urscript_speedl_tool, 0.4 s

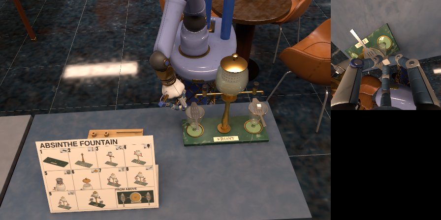R 19 873 819, 29 96 0, -51 15 85, 17, tips 0 -17 146, 14 8 146, -14 8 146. Base. Camera 1065, -4 74 68, 100 5 0

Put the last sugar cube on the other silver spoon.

speedl(in_tool([-0.066, -0.035, 0.038, 0.00, 0.00, 0.00]), a=5)
rq_move(251)
set_thumb([0.000, 0.000, 0.000])
set_index([0.001, -0.002, 0.001])
set_middle([0.000, 0.000, 0.000])
set_base([0.000, 0.000, 0.000])
